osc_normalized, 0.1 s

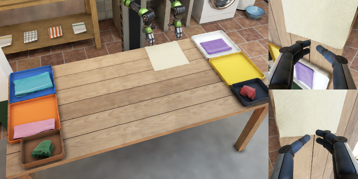R 486 -39 94, 50 9 -86, 85 16 50, 13, tips 0 -16 146, 12 14 147, -12 14 147. L 482 215 93, 50 -3 -86, -86 4 -50, 14, tips 0 16 146, 12 -15 147, -12 -15 146. Base. Camera 2051 -694 1393, -64 21 -74, 31 95 0

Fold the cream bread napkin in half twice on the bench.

[-0.003, 0.001, 0.002, 0.000, 0.000, 0.000, 0.78, 0.000, 0.000, 0.000, 0.000, 0.000, 0.000, 0.000, 0.000, 0.000, -0.003, 0.001, 0.002, 0.000, 0.000, 0.000, 0.78, 0.000, 0.000, 0.000, 0.000, 0.000, 0.000, 0.000, 0.000, 0.000, -0.083, 0.005, -0.001]
